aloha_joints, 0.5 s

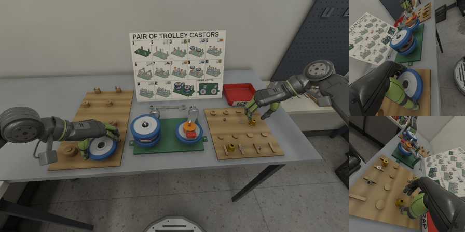R joints 58 56 -46 76 106 -88 -70, 494 -327 49, 0 3 -100, 11 99 3, 37, tips 15 21 125, 24 73 125, 6 73 125, -10 40 66, -21 39 59. L joints 107 84 -119 130 88 -42 -7, 361 247 36, 1 0 -100, -62 78 -1, 96, tips 16 10 123, 21 -102 126, 4 -100 126, -12 -97 122, -28 -96 107. Torso joints 380. Base. Head 0 48. Camera 100 0 489, 67 0 -74, 0 -100 0
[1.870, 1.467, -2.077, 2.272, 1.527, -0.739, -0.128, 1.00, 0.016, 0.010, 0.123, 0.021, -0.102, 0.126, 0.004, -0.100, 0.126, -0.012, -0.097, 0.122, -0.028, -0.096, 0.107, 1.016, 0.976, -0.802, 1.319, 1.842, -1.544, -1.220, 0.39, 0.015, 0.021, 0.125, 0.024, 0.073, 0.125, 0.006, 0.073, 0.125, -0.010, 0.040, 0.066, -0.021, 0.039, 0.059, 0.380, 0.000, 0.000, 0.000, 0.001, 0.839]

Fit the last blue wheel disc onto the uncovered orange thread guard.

[2.054, 1.403, -1.979, 2.297, 1.678, -0.917, -0.023, 0.84, 0.015, -0.005, 0.127, 0.021, -0.092, 0.128, 0.004, -0.091, 0.126, -0.013, -0.093, 0.121, -0.028, -0.094, 0.108, 1.016, 0.975, -0.802, 1.316, 1.842, -1.544, -1.222, 0.39, 0.015, 0.021, 0.125, 0.024, 0.073, 0.125, 0.006, 0.073, 0.125, -0.010, 0.040, 0.066, -0.022, 0.039, 0.059, 0.380, 0.000, 0.000, 0.000, 0.004, 0.837]
